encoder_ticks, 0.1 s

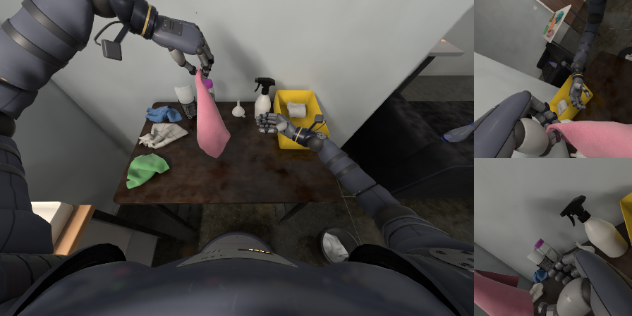R joints 25 37 -36 86 132 -33 -1, 570 -93 845, -10 99 -5, 100 10 0, 44, tips 15 17 124, 21 76 126, 4 77 125, -12 77 122, -27 78 110. L joints 90 46 -68 98 110 -65 -47, 550 101 1061, 34 -17 -92, 5 99 -16, 0, tips 17 -42 123, 21 -57 125, 4 -55 124, -13 -52 122, -28 -54 109. Torso joints 603. Base. Head 0 57. Camera 120 0 1300, 54 0 -84, 0 -100 0
2331,2472,1641,3027,3546,1667,2038,44,15,17,124,21,76,126,4,77,125,-12,77,122,-27,78,110,3075,2575,1277,3162,3295,1312,1518,0,17,-42,123,21,-57,125,4,-55,124,-13,-52,122,-28,-54,109,603,0,0,2048,2049,2701

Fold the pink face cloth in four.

2328,2469,1643,3023,3547,1664,2032,44,15,17,124,21,77,126,4,77,125,-12,77,122,-27,78,110,3054,2553,1299,3108,3363,1255,1389,0,16,-51,120,21,-49,122,4,-54,123,-13,-52,122,-28,-53,109,606,0,0,2048,2049,2701
